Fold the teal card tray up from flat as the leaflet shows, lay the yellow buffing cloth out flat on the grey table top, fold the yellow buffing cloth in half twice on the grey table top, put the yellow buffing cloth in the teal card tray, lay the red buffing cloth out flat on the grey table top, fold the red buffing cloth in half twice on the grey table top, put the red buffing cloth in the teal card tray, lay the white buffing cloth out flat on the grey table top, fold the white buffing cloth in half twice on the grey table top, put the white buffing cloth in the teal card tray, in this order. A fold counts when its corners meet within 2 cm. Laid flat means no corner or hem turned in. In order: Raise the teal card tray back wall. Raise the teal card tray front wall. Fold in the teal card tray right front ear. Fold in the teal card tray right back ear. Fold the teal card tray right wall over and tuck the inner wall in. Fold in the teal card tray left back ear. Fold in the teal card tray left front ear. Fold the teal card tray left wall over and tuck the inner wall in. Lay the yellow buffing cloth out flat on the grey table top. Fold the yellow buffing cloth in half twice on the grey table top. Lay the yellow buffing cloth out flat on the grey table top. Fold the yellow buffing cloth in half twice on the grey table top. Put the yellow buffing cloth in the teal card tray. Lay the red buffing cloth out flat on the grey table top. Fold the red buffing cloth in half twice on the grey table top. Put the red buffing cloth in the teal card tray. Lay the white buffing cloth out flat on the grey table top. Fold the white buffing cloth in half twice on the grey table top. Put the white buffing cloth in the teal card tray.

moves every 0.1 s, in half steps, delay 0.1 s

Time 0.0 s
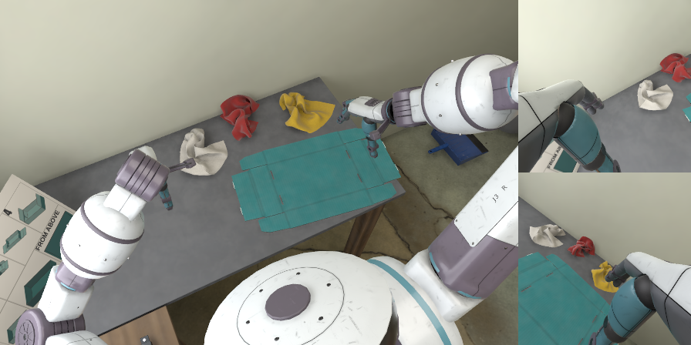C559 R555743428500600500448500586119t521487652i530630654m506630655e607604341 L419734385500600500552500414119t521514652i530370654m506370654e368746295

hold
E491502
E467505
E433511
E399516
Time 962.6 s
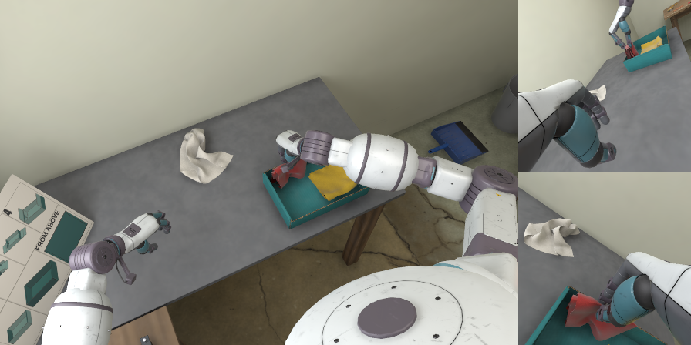C559 R507788434499600502456498590000t521544655i529564655m506565655e630737376 L408793371512597521452524416037t522471653i530413655m506413654e389748227

R513502473504502500500
R513504468505502503500
R514504469507500504500e528494486
R514508471509500505500
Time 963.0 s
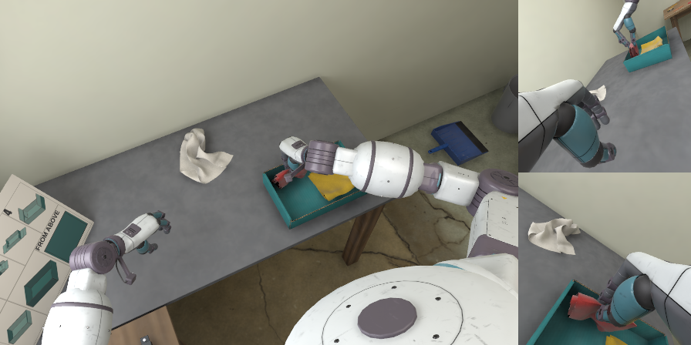C559 R510789429498600505457494590000t521544655i529564655m506565655e634737373 L408793371512597521452524416037t522471653i530413655m506413654e389748227

R512510470509500505500
R512516470507500504500
R511516472507500504500
R512520474507500504500
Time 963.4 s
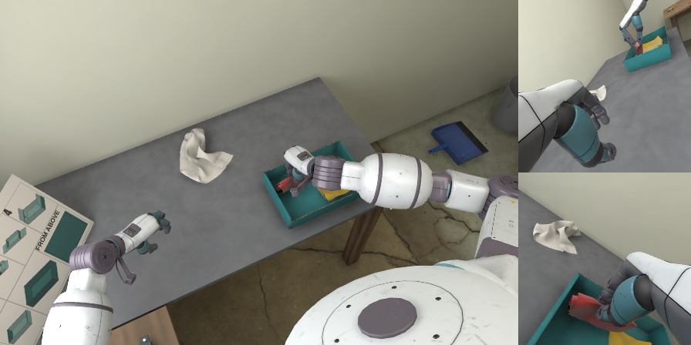C559 R513791422494599512457487589000t521544655i529564655m506565655e641737368 L408793371512597521452524416037t522471653i530413655m506413654e389748227

R512520474508500502500
R512520477506500501500
R511522476505500503500
R510522478505498503500
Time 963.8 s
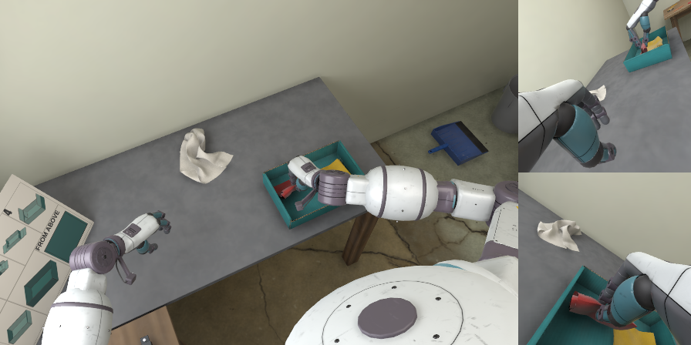C559 R515795418493598517458482589000t521544655i529564655m506565655e644739365 L408793371512597521452524416037t522471653i530413655m506413654e389748227

R510524478504500502500
R510526482504500502500e511502488
R507528483504500502500
R509528484
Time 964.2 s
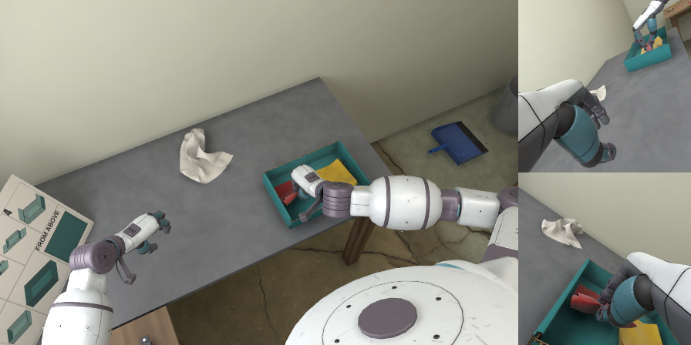C559 R517801413491598520458478588000t521544655i529564655m506565655e647740362 L408793371512597521452524416037t522471653i530413655m506413654e389748227

R509528484
R507522488
R505516491
R502508496
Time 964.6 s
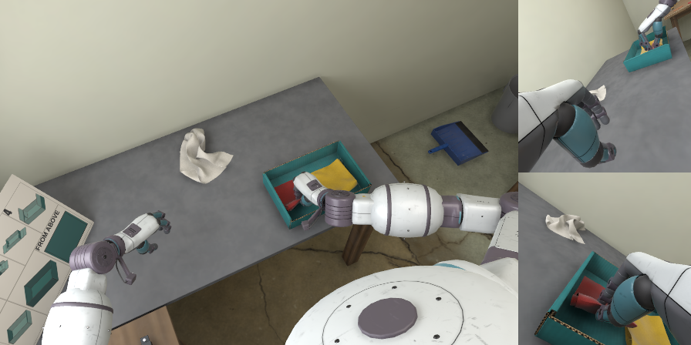C559 R518805411491598520458478588000t521544655i529564655m506565655e648741360 L408793371512597521452524416037t522471653i530413655m506413654e389748227

hold
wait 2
R500502500t501516495i500492497m500497498
R500502500499500502500t501512496i500495498m500498498
Rt501505498i501505501m500502499
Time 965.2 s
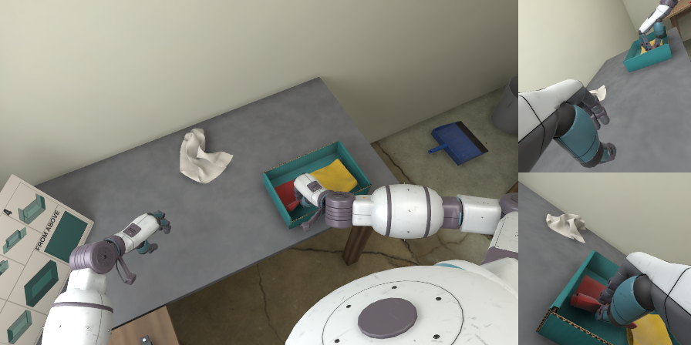C559 R518806411491598520458478588000t521544655i529564655m506565655e648741359 L408793371512597521452524416037t522471653i530413655m506413654e389748227

Rt501500498i500503498m500507499
Rt501498498i500514499m501510500
Ri500514499
Ri500510500m500503501
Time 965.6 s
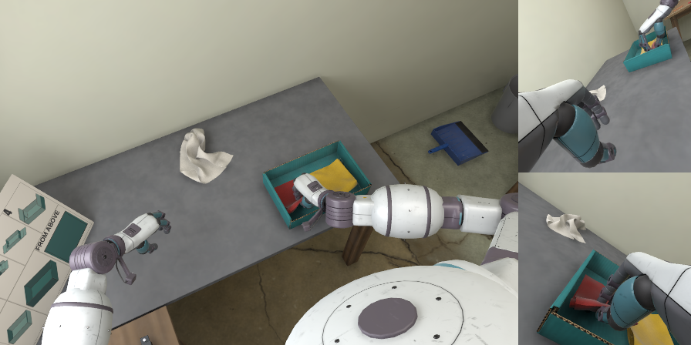C559 R518806411490598520458478588005t521544653i530567654m506572654e649741359 L408793371512597521452524416037t522471653i530413655m506413654e389748227

Rt500498500m500501500
Rt500497501m500502500
Rt500497501i500501501
Rt500494500i500504501m500505500
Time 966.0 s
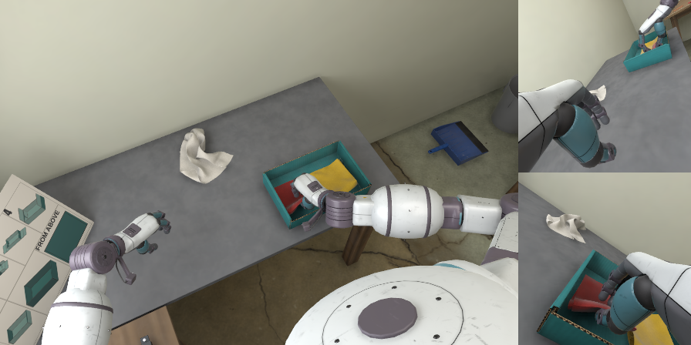C559 R518806411490598520458478588016t522540653i530577654m506576655e649741359 L408793371512597521452524416037t522471653i530413655m506413654e389748227

R500498500496500498500t500498500i500501501m500502500
R501496498t500496500i500503500m500504500
R502496501496500498500t500499500i500501500m500501500
R500494500495500497500t500496500i500504500m500504500
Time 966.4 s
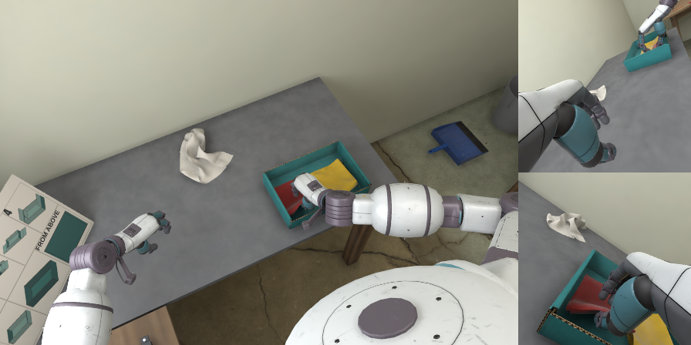C559 R518806410491598518458480588024t521536653i530580655m506580655e648741359 L408793371512597521452524416037t522471653i530413655m506413654e389748227

R500490500493500496500t500499500i500501500m500501500
R498490499493500496500t500496500i500504500m500503500
R500490500493500496500t500499500i500501500m500501500
R499484502493500496500t500496500i500504500m500504500
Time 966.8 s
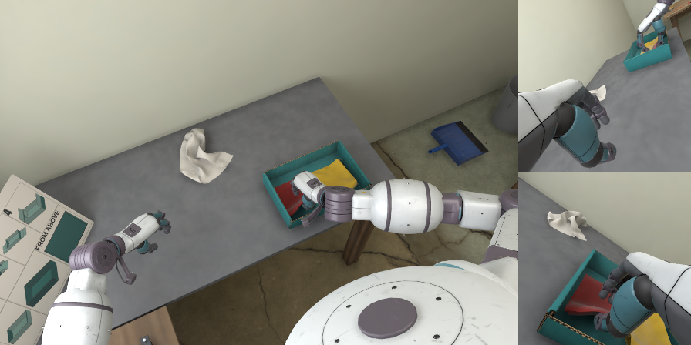C559 R518804410493599514457484589030t521533653i530583655m506583655e648740361 L408793371512597521452524416037t522471653i530413655m506413654e389748227

R499476502495500497500t500499500i500501500m500501500
R499474502495500497500t500496500i500504500m500504500
R500474500493500496500t500494500i500506500m500506500e499482515
R499474502492500498500t500492500i500508500m500508500
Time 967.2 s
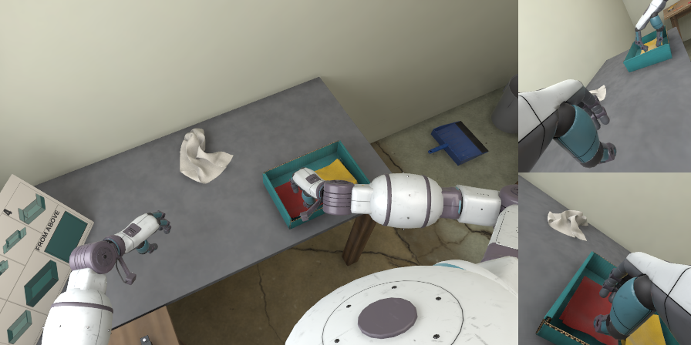C559 R518800410496599509457490590038t521529653i530587655m506587655e647737364 L408793371512597521452524416037t522471653i530413655m506413654e389748227

R498472504
R497470505496500498500
R498470504495500497500
R498470504495500497500
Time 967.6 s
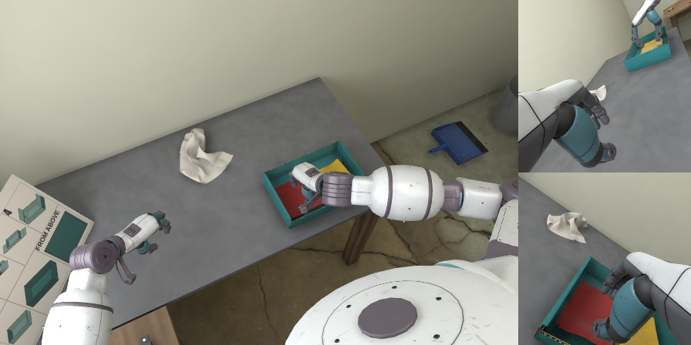C559 R518794411497600506457493590051t521523653i530594655m506594655e646735366 L408793371512597521452524416037t522471653i530413655m506413654e389748227

R498470504496500498500
R499482502
R499492502498500499500
hold
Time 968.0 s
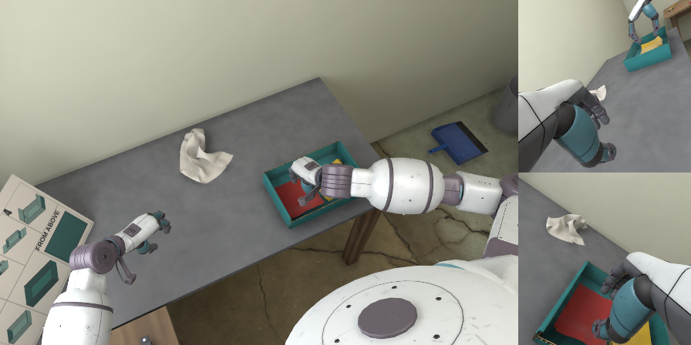C559 R518789411498600504457496590051t521522653i530594655m506594655e645733367 L408793371512597521452524416037t522471653i530413655m506413654e389748227

R500500500
R500500500500498500500 L501500503t500501500m500499500
R493498505500496500500 L508500514497496501500
R484496512500492500500 L516500529495492502500i500499500m500498500
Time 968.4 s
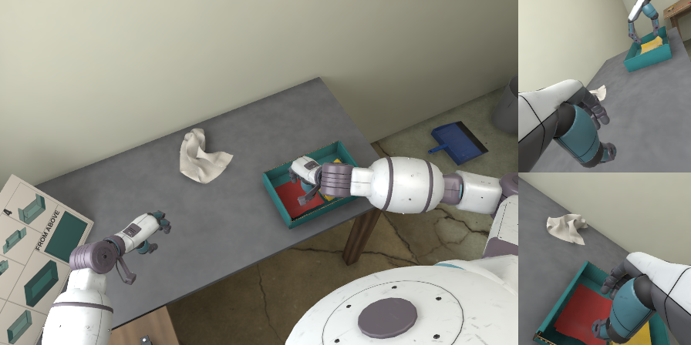C559 R518789411499600503456497590051t521522653i530594655m506594655e645733368 L408793372512597521452524416037t522471653i530413655m506413654e389748228

R475494516498488499500 L527500547491490504500t500502500i500498500
R471492520496484498500 L536498560487486507500
R469490524498482499500 L541498568486484508500t500503500i500497500m500497500
R468490526498480499500 L541500568487484507500t500501500i500499500m500499500
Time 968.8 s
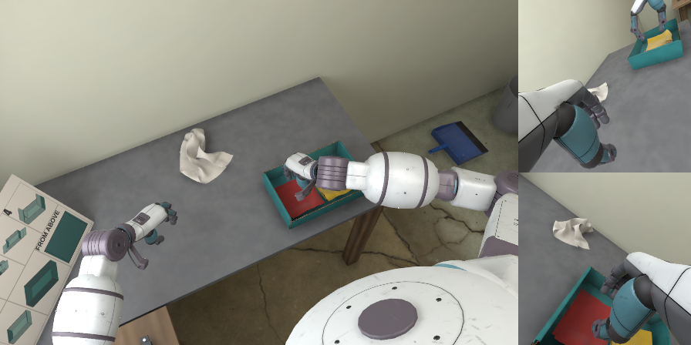C559 R513787414499600502449498586051t521522653i530594655m506594655e642734370 L413793380508598515458517411041t521473653i530411655m506411654e390749238

R463492526498482499500e471496523 L536502563487486507500t500503500i500498500m500497500
R457498529498482499500 L533504561490486506500t500501500m500499500
R450506534496484498500 L527506555493486505500t500502500i500498500m500498500
R445512543496486498500 L522508548494488503500
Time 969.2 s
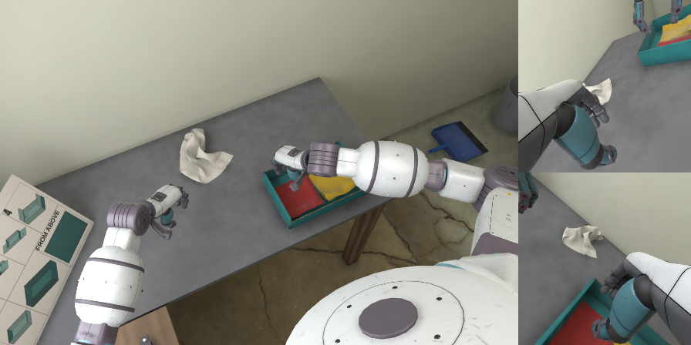C559 R505786420501600501438500578051t521522653i530594655m506594655e635734375 L421793393503600507468507406046t521475653i530409655m506409654e395751254

R442514544498486499500 L521508545495488502500t500502500
R442514544498484499500 L524508545495488502500i500499500m500499500
R442510544498484499500 L526508544495488502500
R440508547500486500500 L524508545496490503500t500501500i500499500m500499500
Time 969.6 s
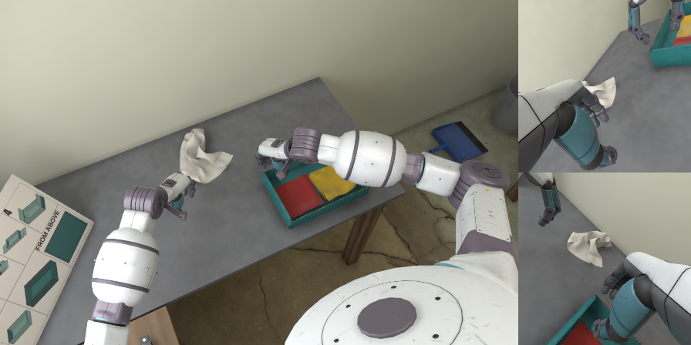C559 R492789430503600498428504570051t521522653i530594655m506594655e619737381 L426796404501600501477501403049t521477653i530407655m506407654e401753269

R441512545500486500500e435502524 L521508545496490503500
R442518544498486499500 L521510545495488502500t500501500
R442516544498486499500 L523510546495488502500
R441516541498486499500 L524508547495490502500i500499500m500499500
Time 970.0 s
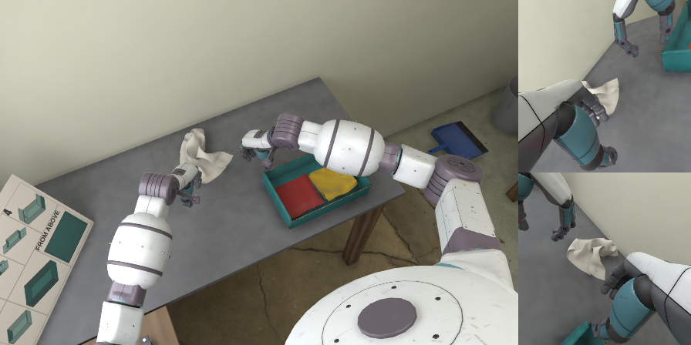C559 R480792439504600496421506562051t521522653i530594655m506594655e604738386 L431797414501600497485497401050t521477653i530407655m506406654e407753280

R441516541501486498500 L524508545496490503500
R445518538501486498500 L521508541496490503500
R457524529500488500500 L516512534496494503500
R469530520500492500500 L511516526
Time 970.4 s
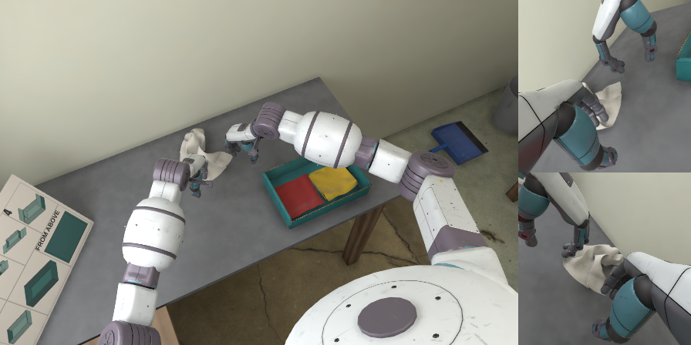C559 R469795447506600496416507554051t521522653i530594655m506594655e592738388 L435799422500600494492494401051t521478653i530406655m506406654e412753288

R476534514500494500500 L510520519
R477534513501494498500 L510520519500500500500
R478532511501494498500 L508518518
R481530510500494500500 L506520515
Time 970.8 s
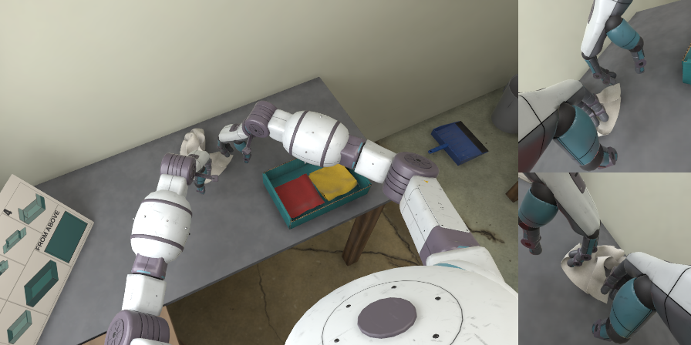C559 R463802451507600495413509549051t521522653i530594655m506594655e583740388 L437803427500600492493492401051t521478653i530406655m506406654e416753293

R487524507 L504518509500500500500
R495520502e492500498 L504518502e503498504
R498516499 L502514501
R500512500 L497514501
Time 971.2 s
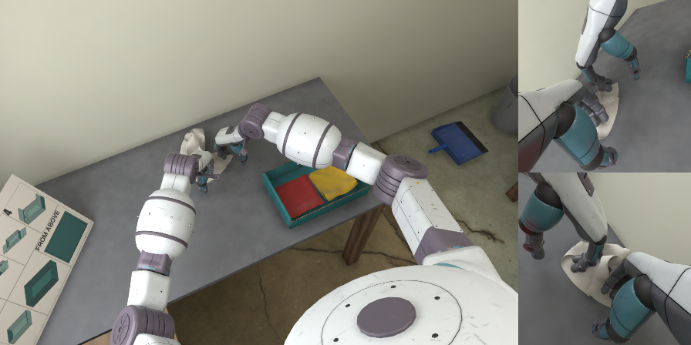C559 R460808452508600495412509546051t521522653i530594655m506594655e578740388 L438807429500600491493491401051t521478653i530406655m506406654e419753295

R500514500 L500514500
R499510502 L500510500
hold
hold
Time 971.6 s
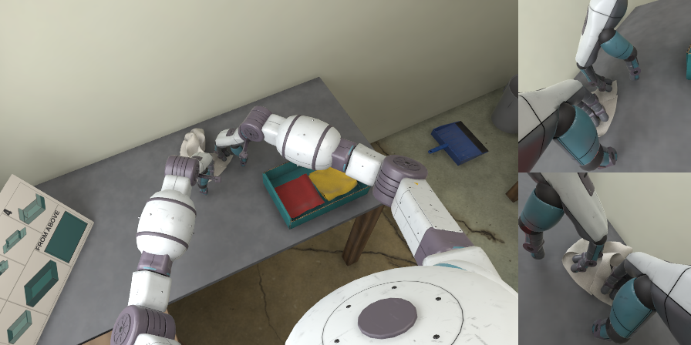C559 R460810452508600496412509547051t521522653i530594655m506594655e577741387 L438809429500600492493492401051t521478653i530406655m506406654e419753295

hold
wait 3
R500502500 L500502500
R500504500 L500504500
R501504498 L500504500
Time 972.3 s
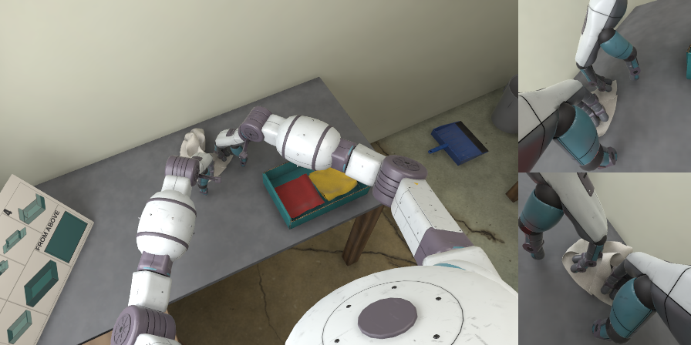C559 R460810452507600496412509547051t521522653i530594655m506594655e577741387 L438810429500600492493492401051t521478653i530406655m506406654e419753295

R501506498 L500504500
L500504500
R500504500 L500506500
L499506502
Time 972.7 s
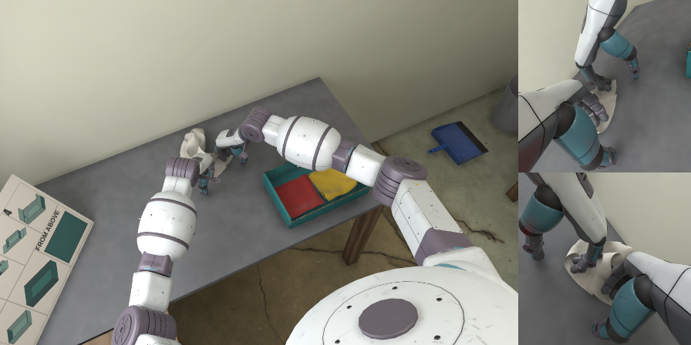C559 R460810452507600496412508547051t521522653i530594655m506594655e577741387 L438810429500600492493492401051t521478653i530406655m506406654e419754295

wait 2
Ri500500499
Li499499500
Li499498500
R502504496 L498506495
R501504489501502498500i500500501m500501500 L498504487i500498500
R503504481501504498500 L499504481497502501500
